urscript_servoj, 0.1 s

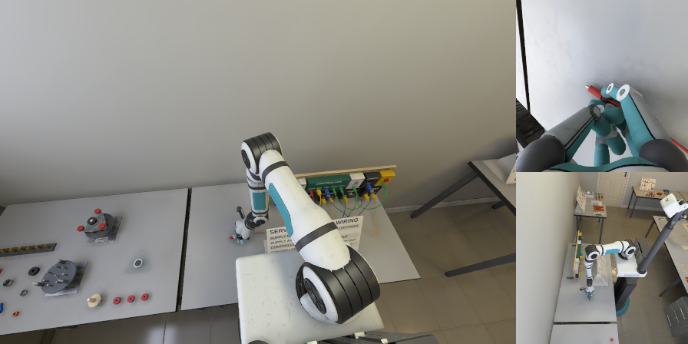R joints -18 78 108 -65 -32 -154, 395 236 817, -1 50 -86, -57 -71 -41, 22, tips 0 33 87, 11 -4 147, -8 -8 125, -7 10 146, 19 3 102. Torso joints 937. Base. Camera 16 178 1874, 59 -9 -80, -14 -99 0
servoj([-0.3103, 1.3546, 1.8808, -1.1387, -0.5612, -2.6830])
rq_move(220)
set_thumb([0.000, 0.033, 0.087])
set_index([0.011, -0.004, 0.147])
set_middle([-0.008, -0.008, 0.125])
set_ring([-0.007, 0.010, 0.146])
set_little([0.019, 0.003, 0.102])
set_torso([0.937])
set_base([0.000, 0.000, 0.0000])

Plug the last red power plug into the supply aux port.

servoj([-0.3102, 1.3571, 1.8783, -1.1386, -0.5613, -2.6832])
rq_move(214)
set_thumb([0.000, 0.028, 0.100])
set_middle([-0.013, -0.018, 0.110])
set_little([0.020, 0.006, 0.093])
set_base([0.000, 0.000, 0.0001])
